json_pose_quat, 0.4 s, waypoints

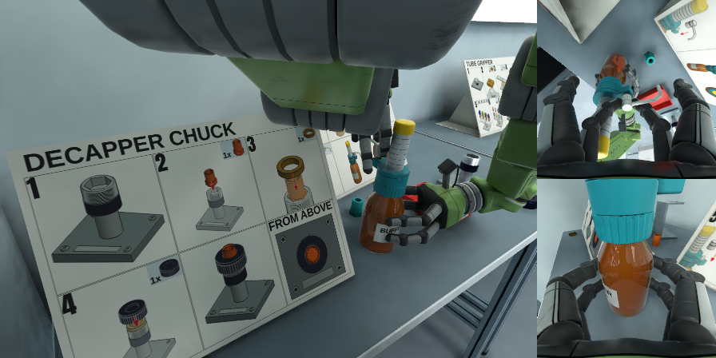R 245 -186 64, 45 87 -20, 89 -46 -1, 61, tips 18 -39 147, 18 38 146, -18 38 146, -18 -39 146. L 297 -180 189, -16 -16 -97, 75 -66 -1, 126, tips 18 74 146, 18 -74 147, -18 -12 149, -18 14 149. Base. Camera -30 292 402, 71 -52 -46, -58 -81 3
{"right": {"position": [0.245, -0.186, 0.064], "rotation": [0.329, -0.664, -0.400, -0.539], "gripper": 0.061, "thumb": [0.018, -0.039, 0.147], "index": [0.018, 0.038, 0.146], "middle": [-0.018, 0.038, 0.146], "ring": [-0.018, -0.039, 0.146]}, "left": {"position": [0.297, -0.180, 0.189], "rotation": [0.041, 0.905, 0.409, -0.105], "gripper": 0.126, "thumb": [0.018, 0.074, 0.146], "index": [0.018, -0.074, 0.147], "middle": [-0.018, -0.012, 0.149], "ring": [-0.018, 0.014, 0.149]}, "base": [0.000, 0.000, 0.000]}

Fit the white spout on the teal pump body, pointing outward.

{"right": {"position": [0.245, -0.185, 0.064], "rotation": [0.329, -0.662, -0.403, -0.538], "gripper": 0.047, "thumb": [0.018, -0.014, 0.141], "index": [0.019, 0.000, 0.134], "middle": [-0.017, 0.000, 0.134], "ring": [-0.017, -0.001, 0.135]}, "left": {"rotation": [0.036, 0.895, 0.431, -0.109], "thumb": [0.018, 0.074, 0.147], "middle": [-0.018, 0.001, 0.144], "ring": [-0.018, 0.001, 0.145]}}
